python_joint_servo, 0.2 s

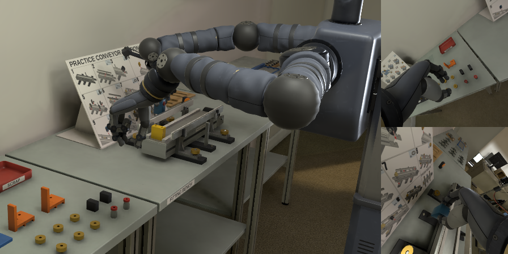R joints 86 3 -100 47 67 -105 132, 651 -131 129, 0 0 -100, 1 -100 0, 23, tips 15 29 124, 23 66 125, 6 67 125, -10 43 56, -22 42 51. L joints 77 107 -77 131 73 -57 36, 391 432 221, 0 0 -100, -100 -9 0, 21, tips 15 -28 125, 24 -65 125, 6 -64 125, -10 -40 66, -21 -39 60. Torso joints 752. Base. Camera -268 1424 684, 43 -84 -33, -88 -48 7
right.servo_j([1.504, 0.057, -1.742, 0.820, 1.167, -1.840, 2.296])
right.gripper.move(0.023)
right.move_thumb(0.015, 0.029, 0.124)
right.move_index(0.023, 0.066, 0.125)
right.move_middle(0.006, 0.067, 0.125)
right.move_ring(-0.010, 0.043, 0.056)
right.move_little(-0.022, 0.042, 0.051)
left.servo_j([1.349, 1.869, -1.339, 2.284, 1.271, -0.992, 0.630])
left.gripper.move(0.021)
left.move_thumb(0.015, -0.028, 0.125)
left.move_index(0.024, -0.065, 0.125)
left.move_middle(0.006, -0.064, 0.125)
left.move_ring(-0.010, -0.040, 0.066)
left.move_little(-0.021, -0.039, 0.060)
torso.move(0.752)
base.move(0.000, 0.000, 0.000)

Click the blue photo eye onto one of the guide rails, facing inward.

right.servo_j([1.493, 0.052, -1.743, 0.812, 1.161, -1.832, 2.299])
right.gripper.move(0.008)
right.move_thumb(0.016, 0.052, 0.116)
right.move_index(0.022, 0.054, 0.121)
right.move_middle(0.006, 0.054, 0.120)
right.move_little(-0.021, 0.041, 0.052)
left.move_index(0.023, -0.064, 0.125)
left.move_ring(-0.010, -0.041, 0.066)
